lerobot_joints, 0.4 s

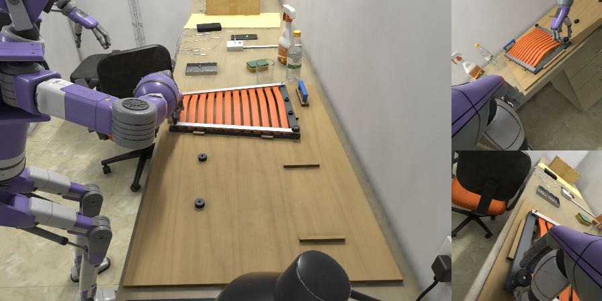R joints 110 53 -93 119 69 -46 14, 467 -77 826, 0 0 -100, 55 84 0, 29, tips 15 25 124, 24 69 126, 6 69 126, -10 40 66. L joints 98 127 -62 135 124 -53 -30, 297 362 984, 0 1 -100, -83 56 0, 96, tips 15 12 123, 21 -106 124, 4 -106 125, -13 -107 122. Torso joints 347. Base. Camera 192 -1105 1479, 33 72 -61, 90 -44 -3
{"right_j1.pos": 110.0, "right_j2.pos": 53.2, "right_j3.pos": -93.2, "right_j4.pos": 119.5, "right_j5.pos": 68.5, "right_j6.pos": -46.0, "right_j7.pos": 14.4, "right_grip.pos": 31, "right_thumb_x.pos": 14.7, "right_thumb_y.pos": 24.7, "right_thumb_z.pos": 124.2, "right_index_x.pos": 24.0, "right_index_y.pos": 69.0, "right_index_z.pos": 125.6, "right_middle_x.pos": 6.2, "right_middle_y.pos": 69.1, "right_middle_z.pos": 125.5, "right_ring_x.pos": -10.1, "right_ring_y.pos": 40.0, "right_ring_z.pos": 65.8, "left_j1.pos": 98.2, "left_j2.pos": 127.5, "left_j3.pos": -61.8, "left_j4.pos": 134.9, "left_j5.pos": 123.6, "left_j6.pos": -52.9, "left_j7.pos": -30.3, "left_grip.pos": 100, "left_thumb_x.pos": 15.1, "left_thumb_y.pos": 12.0, "left_thumb_z.pos": 123.1, "left_index_x.pos": 21.1, "left_index_y.pos": -105.7, "left_index_z.pos": 124.2, "left_middle_x.pos": 4.0, "left_middle_y.pos": -106.2, "left_middle_z.pos": 125.3, "left_ring_x.pos": -12.5, "left_ring_y.pos": -106.9, "left_ring_z.pos": 121.6, "t1.pos": 346.9, "forward.pos": 0.0, "left.pos": 0.0, "turn_left.pos": 0.0}

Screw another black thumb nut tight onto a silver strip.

{"right_j1.pos": 109.8, "right_j2.pos": 53.4, "right_j3.pos": -93.1, "right_j4.pos": 119.3, "right_j5.pos": 68.7, "right_j6.pos": -45.7, "right_j7.pos": 14.1, "right_grip.pos": 20, "right_thumb_x.pos": 14.8, "right_thumb_y.pos": 28.6, "right_thumb_z.pos": 124.2, "right_index_x.pos": 24.0, "right_index_y.pos": 63.0, "right_index_z.pos": 125.6, "right_middle_x.pos": 6.2, "right_middle_y.pos": 63.1, "right_middle_z.pos": 125.5, "right_ring_x.pos": -10.1, "right_ring_y.pos": 40.0, "right_ring_z.pos": 65.7, "left_j1.pos": 98.2, "left_j2.pos": 127.5, "left_j3.pos": -61.8, "left_j4.pos": 134.9, "left_j5.pos": 123.6, "left_j6.pos": -52.9, "left_j7.pos": -30.2, "left_grip.pos": 100, "left_thumb_x.pos": 15.0, "left_thumb_y.pos": 12.0, "left_thumb_z.pos": 123.1, "left_index_x.pos": 21.1, "left_index_y.pos": -105.7, "left_index_z.pos": 124.2, "left_middle_x.pos": 4.0, "left_middle_y.pos": -106.2, "left_middle_z.pos": 125.3, "left_ring_x.pos": -12.5, "left_ring_y.pos": -106.9, "left_ring_z.pos": 121.5, "t1.pos": 346.9, "forward.pos": -0.1, "left.pos": 0.0, "turn_left.pos": 0.0}
